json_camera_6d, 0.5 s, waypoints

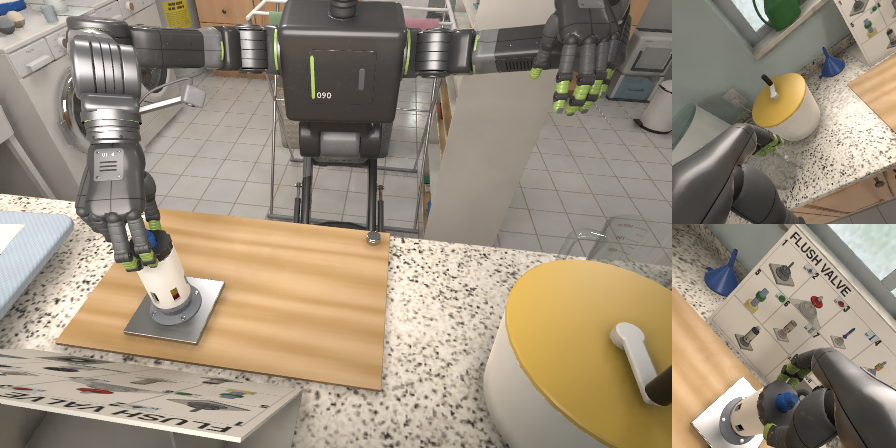R -257 25 538, -1 73 68, 12 68 -72, 49, tips 15 16 124, 24 79 125, 6 80 125, -9 40 60, -21 39 54. L 323 -207 591, -1 73 69, 3 -68 73, 96, tips 15 12 123, 21 -106 124, 4 -106 125, -13 -107 122, -28 -104 102. Camera 555, 1 -73 -68
{"right": {"position": [-0.257, 0.025, 0.538], "rotation": [0.993, -0.074, 0.095, 0.120, 0.679, -0.724], "gripper": 0.049, "thumb": [0.015, 0.016, 0.124], "index": [0.024, 0.079, 0.125], "middle": [0.006, 0.080, 0.125], "ring": [-0.009, 0.040, 0.060], "little": [-0.021, 0.039, 0.054]}, "left": {"position": [0.323, -0.207, 0.591], "rotation": [-0.999, -0.030, 0.014, 0.030, -0.685, 0.728], "gripper": 0.096, "thumb": [0.015, 0.012, 0.123], "index": [0.021, -0.106, 0.124], "middle": [0.004, -0.106, 0.125], "ring": [-0.013, -0.107, 0.122], "little": [-0.028, -0.104, 0.102]}}

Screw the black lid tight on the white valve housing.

{"right": {"position": [-0.257, 0.025, 0.538], "rotation": [0.743, 0.464, -0.483, -0.670, 0.504, -0.546], "gripper": 0.035, "thumb": [0.018, 0.051, 0.114], "index": [0.022, 0.060, 0.121], "middle": [0.006, 0.061, 0.120], "ring": [-0.010, 0.041, 0.056], "little": [-0.021, 0.040, 0.052]}, "left": {"position": [0.323, -0.207, 0.591], "rotation": [-0.999, -0.029, 0.014, 0.030, -0.685, 0.728], "gripper": 0.096, "thumb": [0.015, 0.012, 0.123], "index": [0.021, -0.106, 0.124], "middle": [0.004, -0.106, 0.125], "ring": [-0.013, -0.107, 0.122], "little": [-0.028, -0.104, 0.102]}}
